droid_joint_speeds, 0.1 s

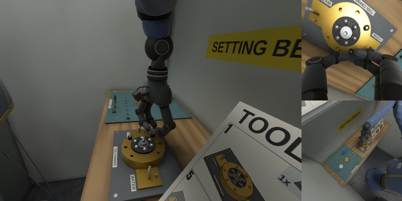R joints 123 53 -125 126 -73 10 59, 615 -324 65, 1 0 -100, -16 99 0, 12, tips 0 -18 159, 15 17 160, -15 16 160. Torso joints 618. Camera 394 -649 328, 49 79 -37, 86 -51 5

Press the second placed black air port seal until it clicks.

[0.03, -0.06, -0.07, 0.06, 0.09, -0.01, 0.10, 0.92, 0.000, 0.000, 0.000, 0.000, 0.000, 0.000, 0.000, 0.000, 0.000, -0.004]
